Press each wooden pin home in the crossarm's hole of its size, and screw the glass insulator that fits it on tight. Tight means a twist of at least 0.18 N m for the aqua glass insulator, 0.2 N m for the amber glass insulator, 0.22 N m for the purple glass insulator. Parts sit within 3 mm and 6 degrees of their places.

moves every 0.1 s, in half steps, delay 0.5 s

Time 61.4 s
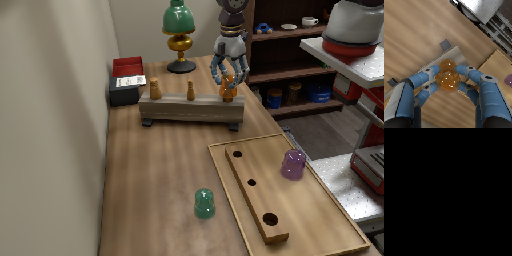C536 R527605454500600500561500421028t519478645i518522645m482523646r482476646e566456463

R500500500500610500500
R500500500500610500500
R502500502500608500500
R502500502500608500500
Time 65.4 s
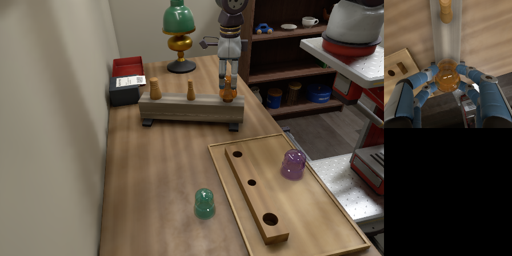C536 R527606454500600500516500599033t519475646i518524646m482525646r482474646e565457463

R508452483500432500500m500508501r500492501
R519460460500420500500
R532474438500416500500r500499500
R543492419500414500500
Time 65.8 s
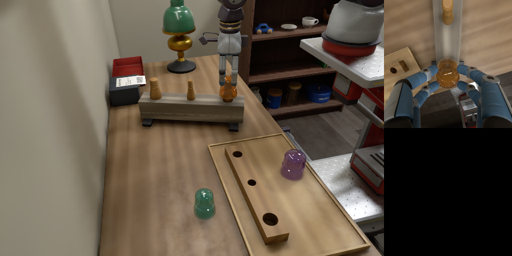C536 R527600454500600500509500600041t519471646i518528646m482529646r482471646e569453464

R551504408500414500500
R556514400500416500500
R558518397500416498500
R558524397498414498500
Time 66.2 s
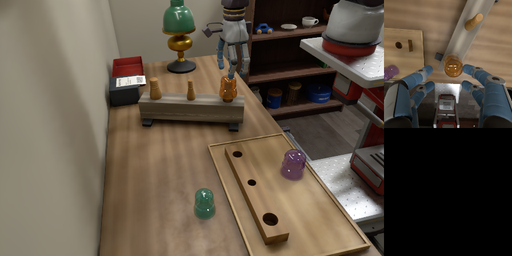C536 R530592447500600500458500591057t518463646i518537646m482536647r482463647e578449461

R556530396498414500500
R556536398498416500500
R554538398498416500500
R551542404498416498500
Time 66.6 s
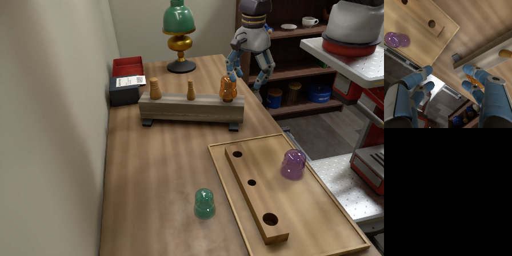C536 R541594427499600501414499551058t518463646i518537646m482537647r482463647e582449450

R551544408498414500500
R543544417498416500500
R539540431500422500500
R524538455500442500500
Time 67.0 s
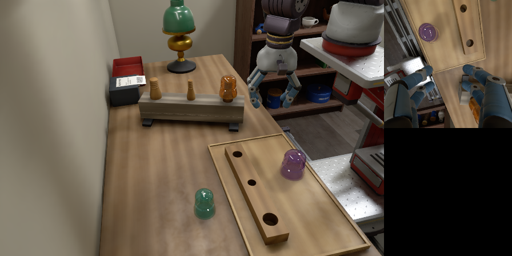C536 R553601406499600500400499493058t518463646i518537646m482537647r482463647e584454435

R513534476498462500500
R503526492498482498500
R500516498
R500508500
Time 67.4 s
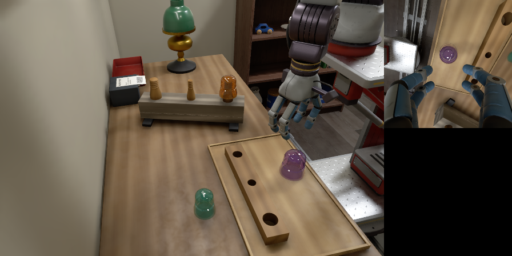C536 R562609390500600500421500439058t518463646i518537646m482537647r482463647e586461421

hold
hold
hold
R500508500
